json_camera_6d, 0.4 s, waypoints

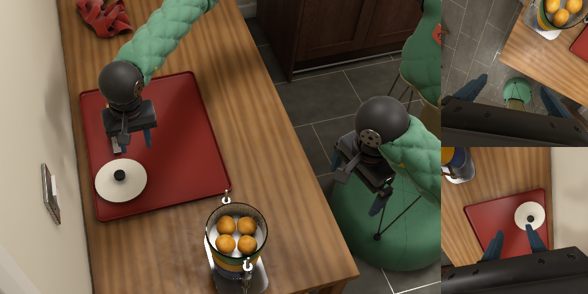R -197 -6 1175, 1 59 81, -96 23 -15, 46. L 269 81 1013, 0 59 81, -52 -69 51, 110. Camera 1153, 0 -59 -81
{"right": {"position": [-0.197, -0.006, 1.175], "rotation": [0.273, 0.777, -0.567, -0.962, 0.225, -0.155], "gripper": 0.046}, "left": {"position": [0.269, 0.081, 1.013], "rotation": [-0.855, 0.419, -0.305, -0.518, -0.690, 0.505], "gripper": 0.110}}

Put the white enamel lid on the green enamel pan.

{"right": {"position": [-0.265, 0.053, 1.303], "rotation": [0.273, 0.777, -0.566, -0.962, 0.223, -0.159], "gripper": 0.046}, "left": {"position": [0.269, 0.081, 1.013], "rotation": [-0.855, 0.419, -0.304, -0.518, -0.690, 0.505], "gripper": 0.110}}
